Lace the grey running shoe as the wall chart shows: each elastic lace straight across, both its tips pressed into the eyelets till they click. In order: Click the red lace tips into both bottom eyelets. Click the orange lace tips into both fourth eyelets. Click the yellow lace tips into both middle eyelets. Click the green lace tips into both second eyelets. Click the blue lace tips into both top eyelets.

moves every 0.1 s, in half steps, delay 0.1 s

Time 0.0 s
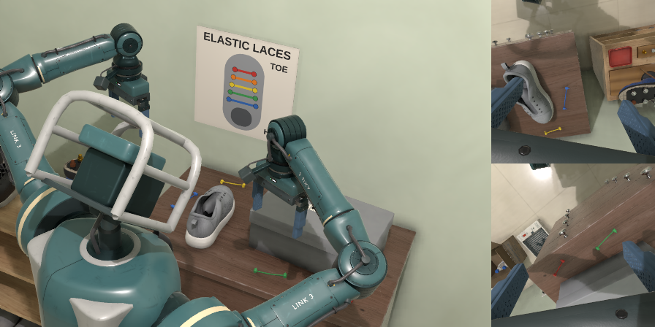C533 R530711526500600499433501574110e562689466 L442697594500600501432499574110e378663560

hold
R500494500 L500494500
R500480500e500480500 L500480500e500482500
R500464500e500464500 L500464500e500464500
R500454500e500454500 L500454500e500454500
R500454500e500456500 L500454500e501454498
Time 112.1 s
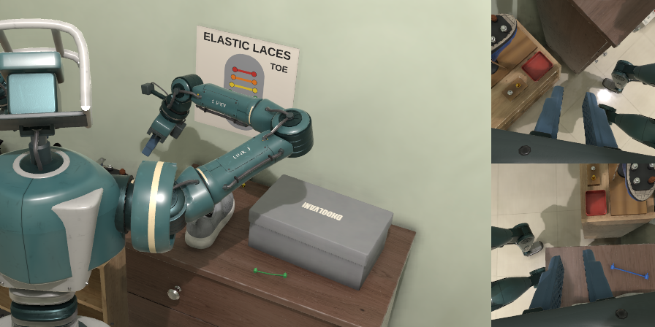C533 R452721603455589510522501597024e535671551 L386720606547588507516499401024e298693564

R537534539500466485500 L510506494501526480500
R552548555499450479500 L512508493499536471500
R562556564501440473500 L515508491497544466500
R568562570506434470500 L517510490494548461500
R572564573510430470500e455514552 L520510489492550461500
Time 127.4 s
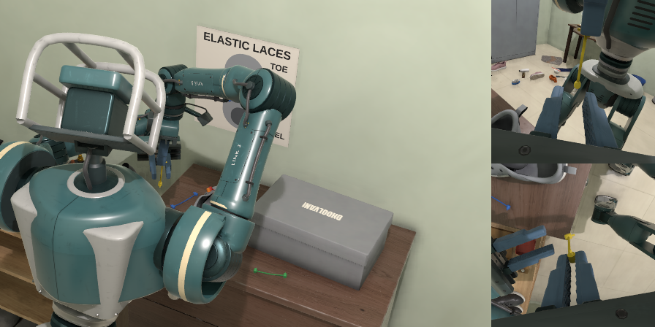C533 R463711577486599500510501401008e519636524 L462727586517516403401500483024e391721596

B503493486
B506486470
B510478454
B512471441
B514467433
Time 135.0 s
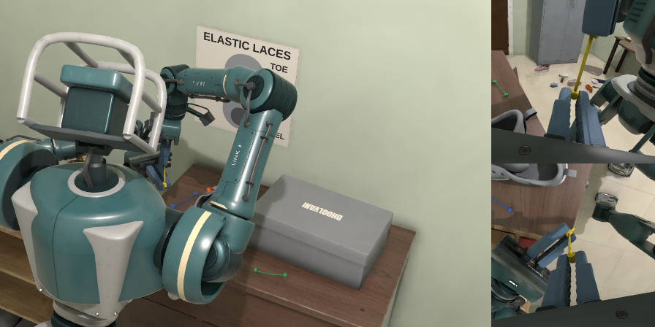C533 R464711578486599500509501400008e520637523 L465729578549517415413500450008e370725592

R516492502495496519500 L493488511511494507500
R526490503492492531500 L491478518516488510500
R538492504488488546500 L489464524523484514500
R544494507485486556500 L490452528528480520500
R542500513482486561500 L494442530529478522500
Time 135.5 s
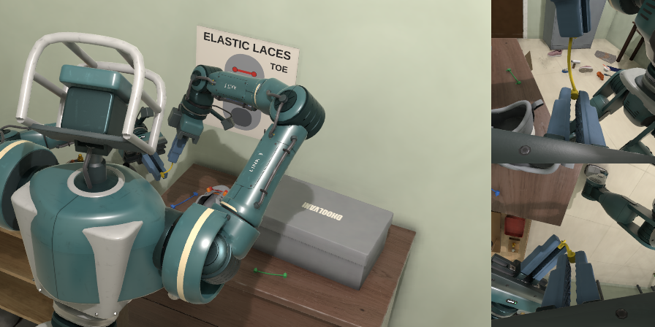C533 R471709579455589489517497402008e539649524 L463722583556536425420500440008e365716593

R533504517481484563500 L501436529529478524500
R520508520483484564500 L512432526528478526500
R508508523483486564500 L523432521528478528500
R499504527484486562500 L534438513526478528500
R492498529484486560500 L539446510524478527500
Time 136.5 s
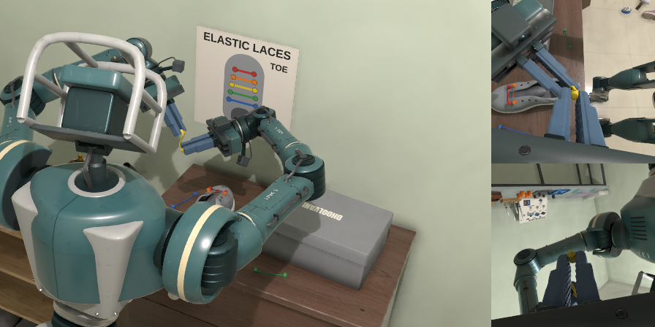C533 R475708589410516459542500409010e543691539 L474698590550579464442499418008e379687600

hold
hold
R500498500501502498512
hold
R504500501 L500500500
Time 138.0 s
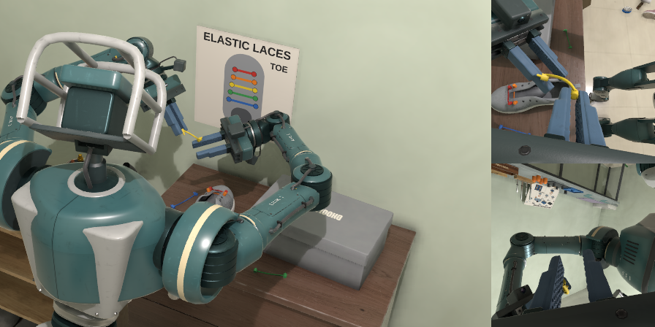C533 R483711591406518472533552421024e550695534 L474698590550579464442500418008e379687600

R510504494605508526500
R506502493608508521500
R504502493610506515500
R502500492610506508500
R501500490609508504500
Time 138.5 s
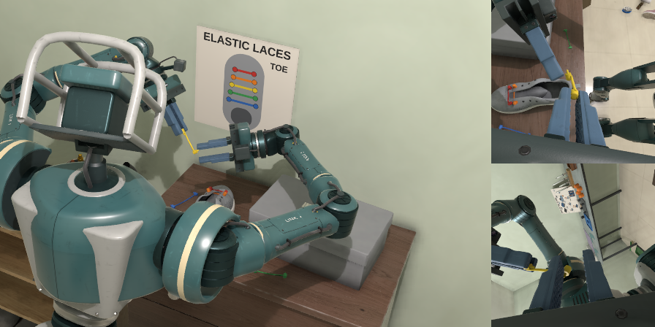C533 R484711589402517496517598501024e561704520 L474698590550579464442500418008e379686600

R501500490610508500500
R500500492609506494500
R500500492609506488500
R498498491604506482500
R498498491599508479500e513522458
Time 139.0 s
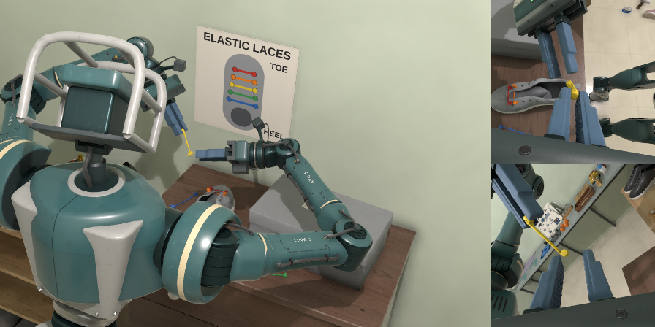C533 R484712586403517519526552581024e566713508 L474698590550579464442500418008e379686600

R498500493584506481500e509520465
R499500496566504484500
R501500498542502490500
R501500498522502495500
hold
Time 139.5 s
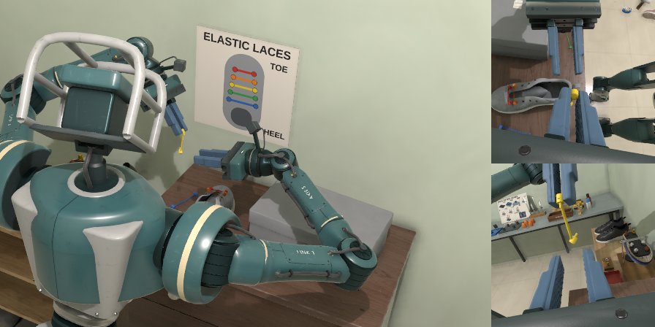C533 R484712585407515532533502594024e567718501 L474698590550579464442500418008e379686600

R500500500502500501500
R500500500500500500500
hold
hold
hold
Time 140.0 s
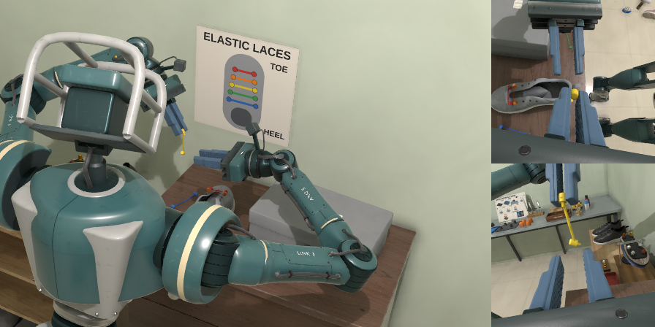C533 R484712585407515532533501594024e567718501 L474698590550579464442500418008e379686600

hold
hold
hold
hold
hold
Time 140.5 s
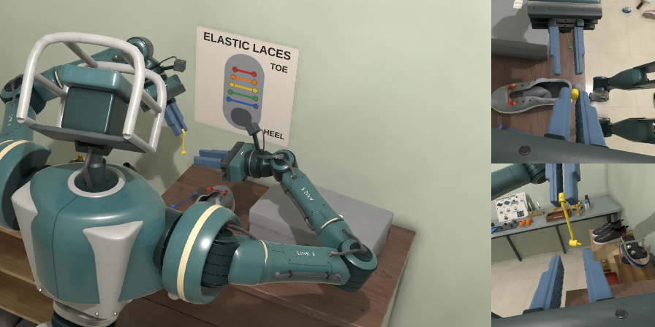C533 R484712585407515532533501594024e567718501 L474698590550579464442500418008e379686600

hold
hold
hold
hold
hold
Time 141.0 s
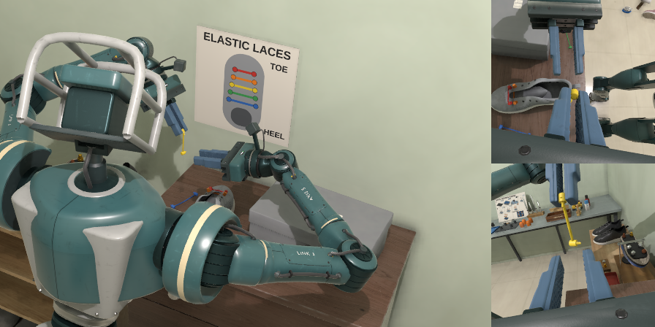C533 R484712585407515532533501594024e567718501 L474698590550579464442500418008e379686600

hold
hold
hold
hold
hold
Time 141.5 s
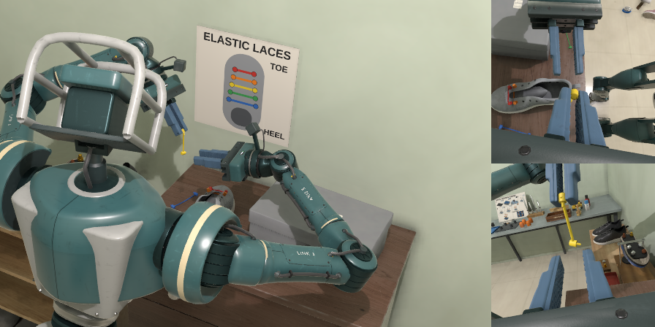C533 R484712585407515532533501594024e567718501 L474698590550579464442500418008e379686600

L500498500501498502500
R502502501 L500498500503498505500
R507502498 L500496500510500511500
R511504497 L500494500513500520500
R514502493 L501488498521500530500
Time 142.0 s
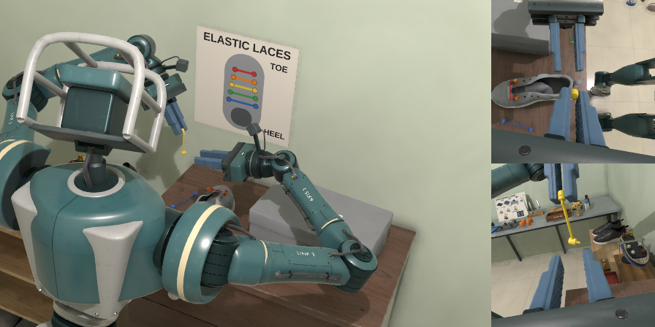C533 R485712585407515532533501594024e568718500 L474697590544585469443500418008e382682600

R516502494 L502486501527500538500
R516496494 L502484501533500546500
R514488493 L500484500536500551500e578414473
R507480496 L501482498534500550500e573404459
R501476498 L498482499531500546500e565408451
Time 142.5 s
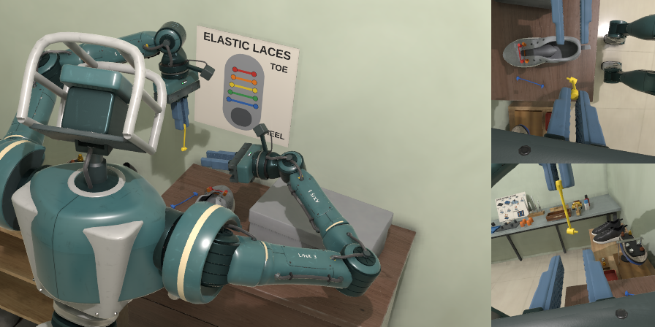C533 R489710583407515533533501594024e569717498 L475693590505600496443499418008e400662595

R495478503 L498486499526500536500e552428454
R491484504 L499492502520500526500e537448460
R488490505 L500496500512500516500e524464471
R488494505 L500498500506500508500
R491498504 L500498500
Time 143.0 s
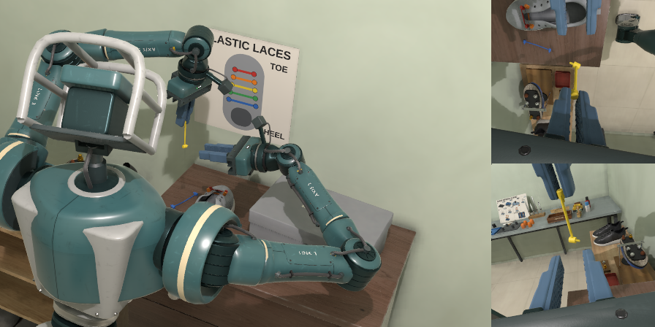C533 R486706584407515532533501594024e568715500 L474691590483598511443500418008e409650586

hold
L500500500500500500500
hold
hold
L500504500e498492493
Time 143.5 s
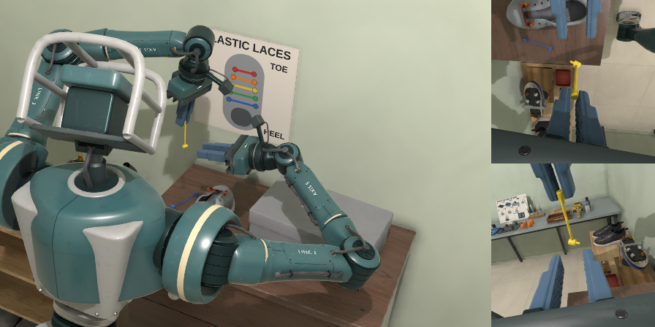C533 R486706584407515532533501594024e568715501 L474691590483598512443500418008e409650586

L498508501498496499500e492488492
R500500500 L493516502497490495500e482490497
L486530505496482491500e469500508
L480548507493474486500e456514519
L475562510491466481500
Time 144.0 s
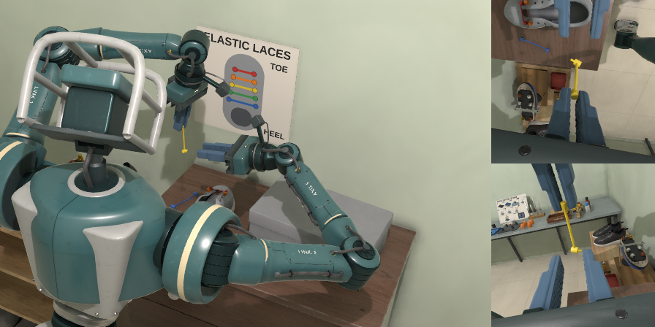C533 R486706584407515532533501594024e568715500 L472697591487599507454500411008e403649586

L470574511492458477500
L466582510492452475500
L466586510493450471500
L466588512496452470500
L465586514499452471500
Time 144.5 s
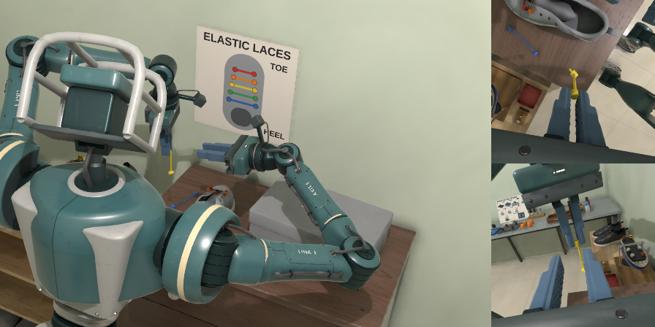C533 R486706584407515532533501594024e568715500 L463719594510599500494501400008e382660593

L465586514501450473500
L465586514503450472500
L465588514507452473500
L466584512509454475500
L469578508508458477500
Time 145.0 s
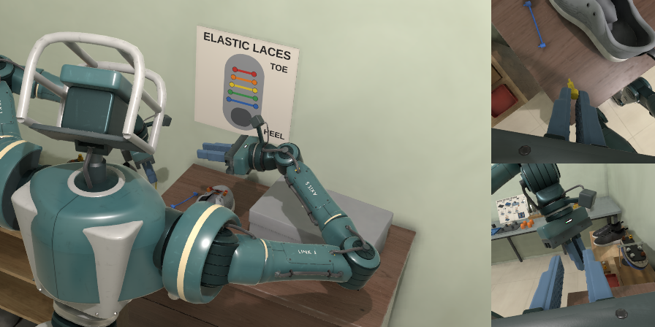C533 R486706584407515532533501594024e568715501 L454742597532594514538501407008e364672592

L476570506507466481500
L482562504506474485500
L494548500506482491500
L501538496503488495500
L508530492
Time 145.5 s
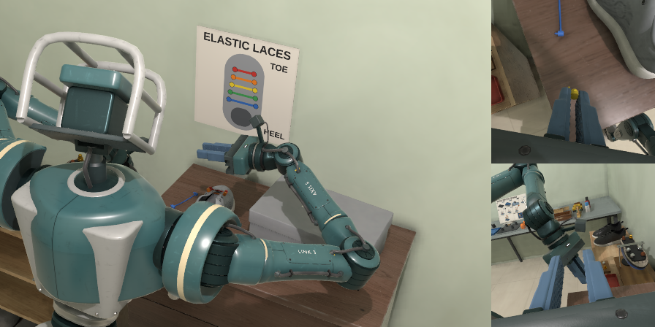C533 R486706584407515532533501594024e568715501 L450757597538589526557500418008e360682593

L514524487
L519520482
L522520479e535508516
L523524477e543508516
L523528477
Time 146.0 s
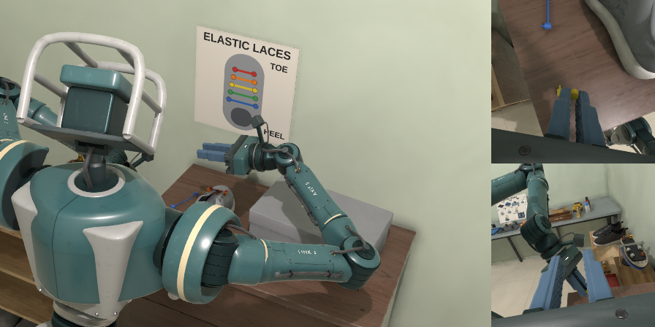C533 R486706584407515532533501594024e568715501 L455763593538589526557499418008e368686597

L523530477
L522532479
L519530482
L517528484
L514522485
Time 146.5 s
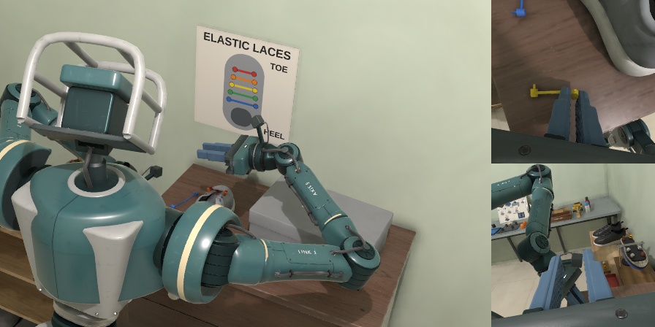C533 R486706584407515532533501594024e568715501 L461771588538589526557499418008e377692600

L511518489
L508514492
L505510495
L503506497
L502502499500500500510
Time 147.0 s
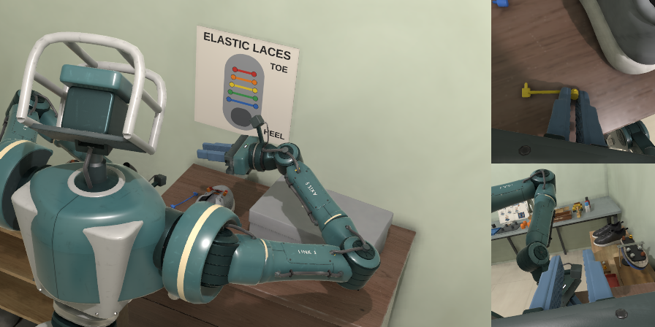C533 R486706584407515532533501594024e568715501 L463774585538589526557499418008e380695601

hold
hold
hold
hold
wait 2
L500496500
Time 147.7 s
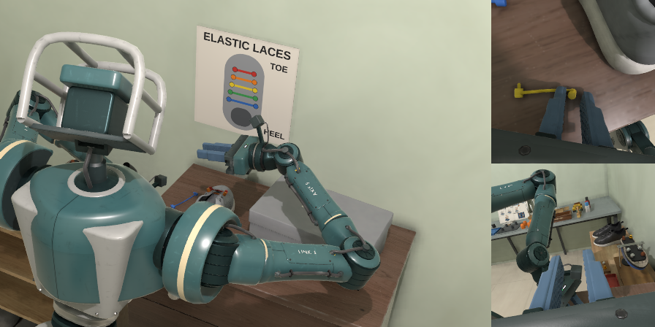C533 R486706584407515532533501594024e568715501 L463774585538589526557499418018e380695601

L500486500
L500476500e498478499
L500464500e496468499
L500458500500500500506
L500458500
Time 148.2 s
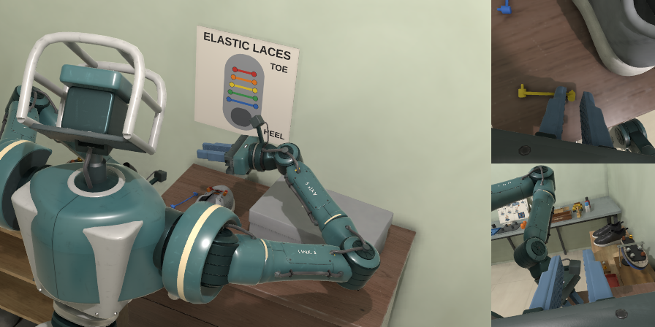C533 R486707584407515532533501594024e568715501 L463768586538588526557499418018e379690600

L500462500
L500474500
L500486500
hold
hold
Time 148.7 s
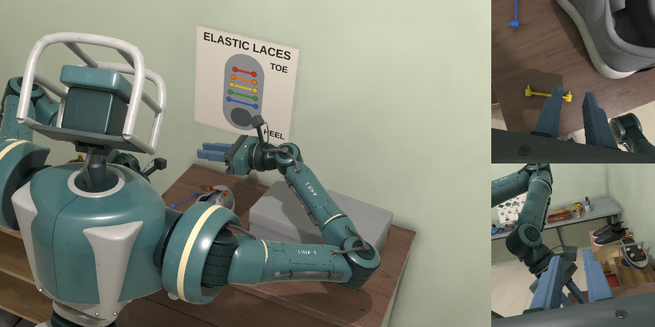C533 R486706584407515532533501594024e568715501 L463761585538589526558500418024e378686600

hold
B500498503
B500493513
B501485528
B502478543
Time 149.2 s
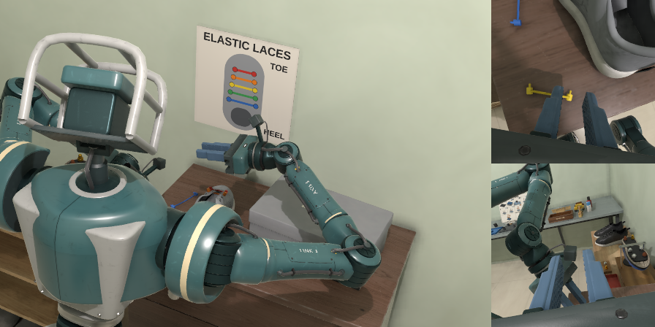C533 R485706585405515529529501596024e570715504 L462761585537588528561499420024e377686596

B503472554
B503469561
B503467565
B503467565
B503469560
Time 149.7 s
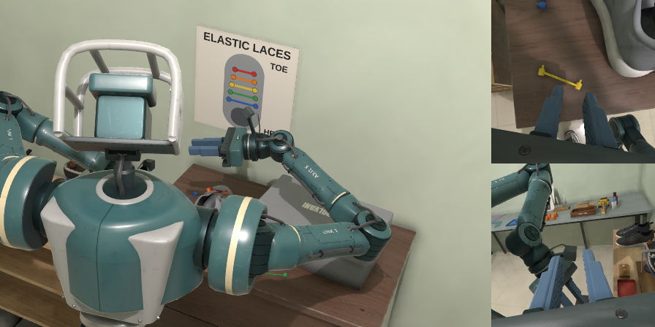C533 R478706588401515507508501600024e579715528 L456761583530588535577499436024e370686575

B502474552
B502480541
B501486528
L500500500 B501494512
hold
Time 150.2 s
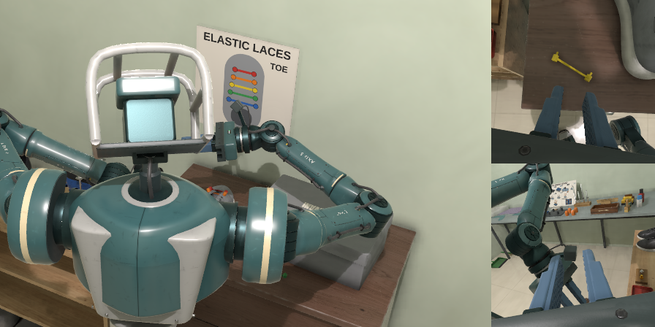C533 R474706589401515494494501600024e582715543 L453761581525589539584500446024e369686562

hold
hold
hold
R500502500 L500494500
R498504501501498496500 L499486502502500499500
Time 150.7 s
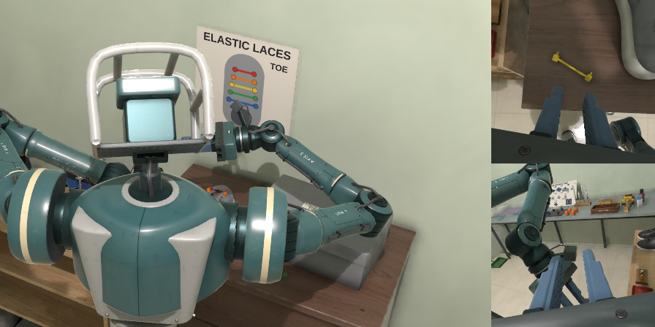C533 R474707589401515495495501600024e582715543 L453761581525589539584500446024e369686562

R496512501500496492500 L499466502505502497500
R493520502502494486500 L499442504507504496500
R489528501501492480500 L500418506510506492500e474458472
R486534505502490476500 L500402508513506491500e470452465
R484542506504488470500 L499392510516506488500e466452456
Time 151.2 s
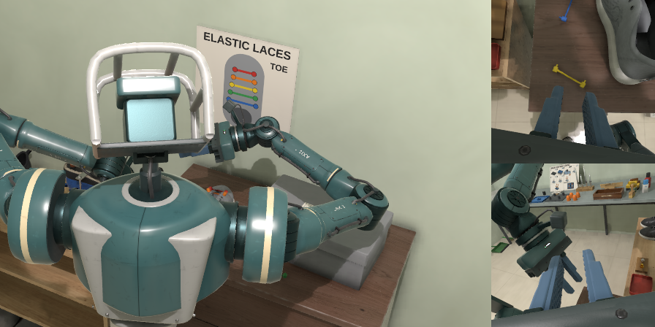C533 R472712590405529489489501599024e579712547 L452744582532584545582500443024e363678557

R484546506505486466500 L499388510518508488500
R480548505505484464500 L499386512520510487500
R478554505508482463500 L498386514521510485500
R478560506511482459500 L498388514521510483500e462486448
R477562508512482456500 L498388514522510481500e466488450
